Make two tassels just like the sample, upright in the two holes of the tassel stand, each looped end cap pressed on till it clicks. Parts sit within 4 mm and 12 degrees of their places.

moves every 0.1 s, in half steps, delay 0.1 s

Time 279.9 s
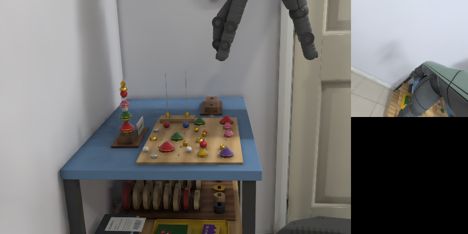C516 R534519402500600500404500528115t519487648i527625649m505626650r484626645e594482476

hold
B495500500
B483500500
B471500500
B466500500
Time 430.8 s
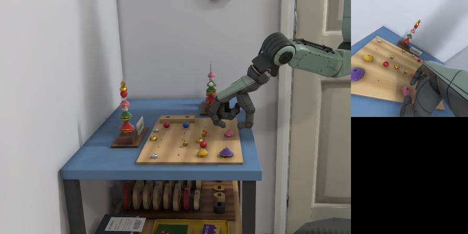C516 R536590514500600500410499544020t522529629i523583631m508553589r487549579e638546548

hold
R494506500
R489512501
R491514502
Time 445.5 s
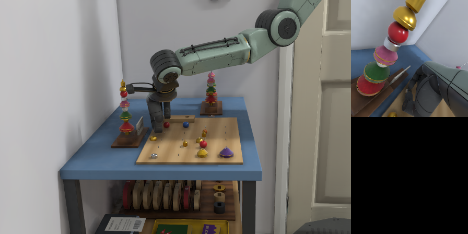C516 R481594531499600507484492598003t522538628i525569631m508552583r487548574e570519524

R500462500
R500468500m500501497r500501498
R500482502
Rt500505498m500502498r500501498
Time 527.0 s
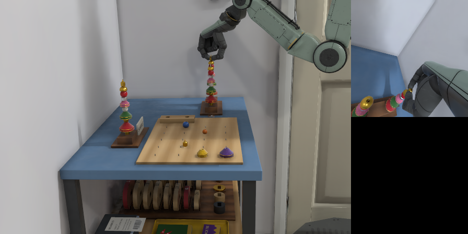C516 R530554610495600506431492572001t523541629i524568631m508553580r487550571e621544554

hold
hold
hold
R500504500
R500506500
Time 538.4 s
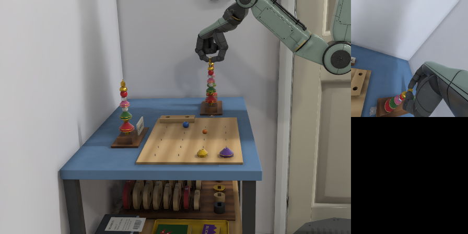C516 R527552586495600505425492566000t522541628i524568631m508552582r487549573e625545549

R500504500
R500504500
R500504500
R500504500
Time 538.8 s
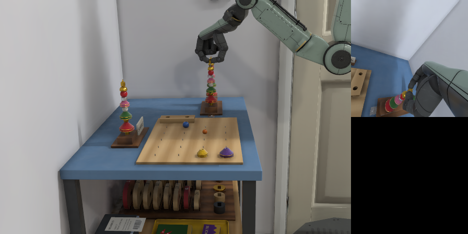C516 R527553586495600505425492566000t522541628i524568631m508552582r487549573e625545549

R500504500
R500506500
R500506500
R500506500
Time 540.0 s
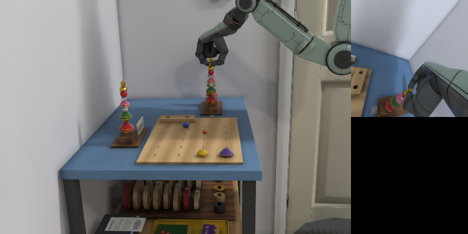C516 R528555586494600505425492566000t522541628i524568631m508552582r487549573e627545549

Rt501504499i501496498m500501498
R500504500m500500497r500501498
Rm500500497r500501497
Rm500500497
hold
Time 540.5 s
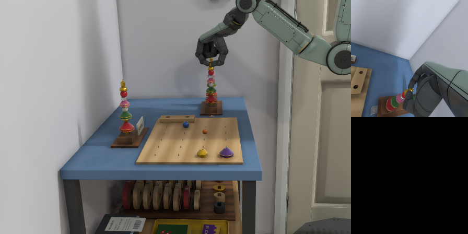C516 R528556586494600505425492566000t523541628i525568630m508553580r487550571e627545549

hold
R500500500
R498496500
R498494500
R498492500t500503499i500497499
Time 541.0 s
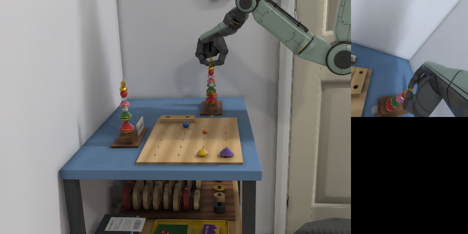C516 R528555585495600505425492566000t523541628i525568631m508553577r487551569e627545549

R500490500t500502499m500500502r500499501
R500492500m500500503r500499502
R500494500m500500503r500499503
R500494500m500500502
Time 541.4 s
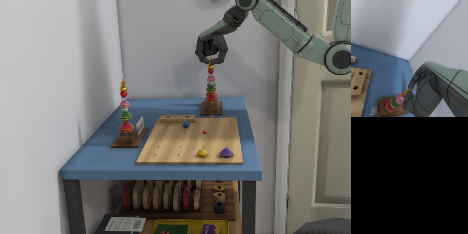C516 R527554585494600505425492566001t522541628i524568631m508553579r487550570e626545549

hold
R500498500
hold
hold
R500504500
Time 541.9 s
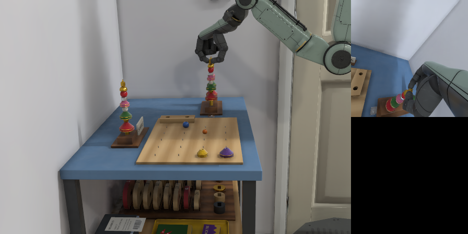C516 R527553585495600505425492566001t522541628i524568631m508553581r487550572e625545549

R500508500
R500508500
R500508500i500498499m500500501r500500501
R500506500t500501500i500499500r500500501
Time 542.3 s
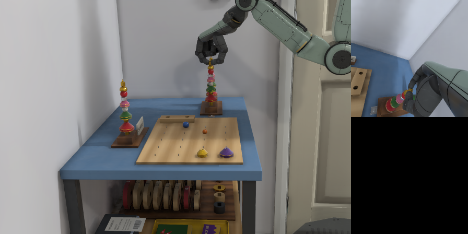C516 R527554585495600505425493566001t522541628i524568631m508553581r487550572e626545549

R502504500t500499500i500501500m500500499r500500499
R502502500m500500499r500500499
R500502500t500499500i500501500
R500502500t500499500i500501500
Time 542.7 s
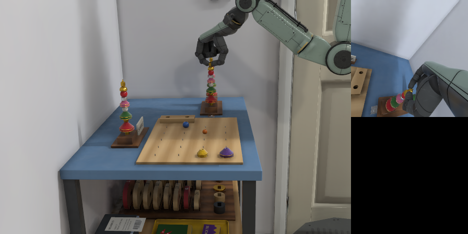C516 R528555586494600505425492566003t522540629i524569631m508553581r487550572e627545549

R500502500t500496500i499503500
Rt500493500i499509499m500500503r500499503
Rt500493501i499509499m500499506r500499505
Rt500497500m500500507r500499506
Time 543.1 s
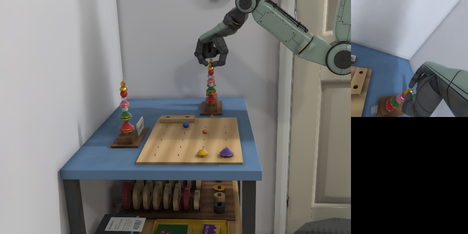C516 R527556586495600505425492566011t522535628i524576631m508553582r487549573e627545549

R500496500i500502500
R500482500m500500503r500500503
R500464500
R502446500
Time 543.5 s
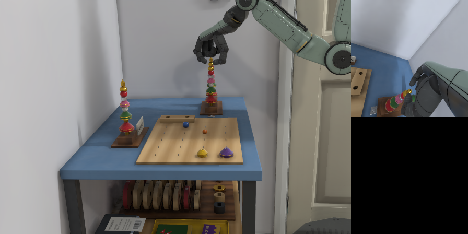C516 R527553586494600505425492566014t522533629i523579630m508552589r487549579e626545549

R509436498t500498500i499502500
R532438488t500495500i499505500
R553448478t500491500i499509500
R552464480
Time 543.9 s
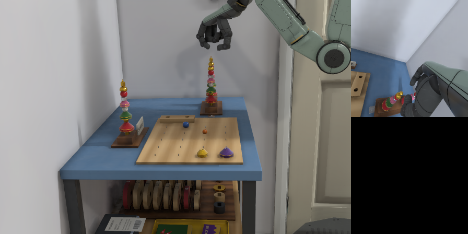C516 R532540584494600505425492566019t522530628i523583631m508552589r487549579e620545550

R540480488
R520492495
hold
hold
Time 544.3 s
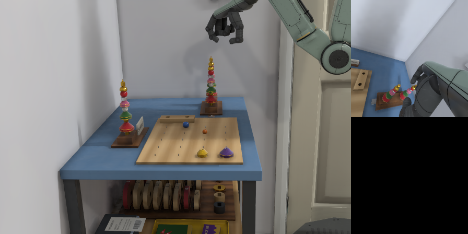C516 R539536581494600505425492566028t522524628i522589630m508552589r487549579e623545549

hold
hold
hold
hold
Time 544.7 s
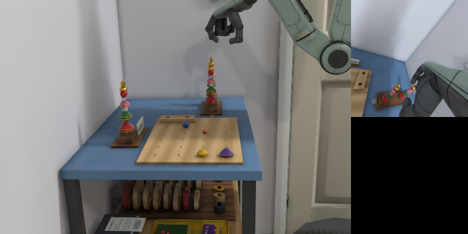C516 R539536581494600505425492566028t522524628i522589630m508552589r487549579e622545550

hold
hold
hold
hold
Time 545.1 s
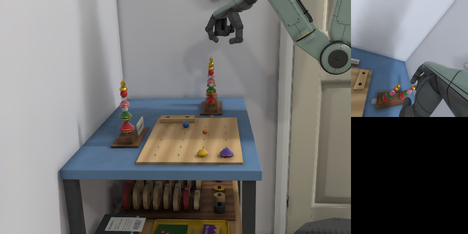C516 R539536581495600505425492566028t522524628i522589630m508552589r487549579e622545550

hold
hold
hold
hold
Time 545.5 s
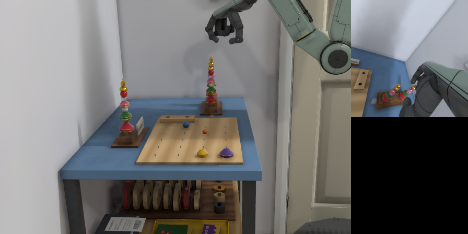C516 R539536582495600505425492566028t522524628i522589630m508552589r487549579e622545550

done
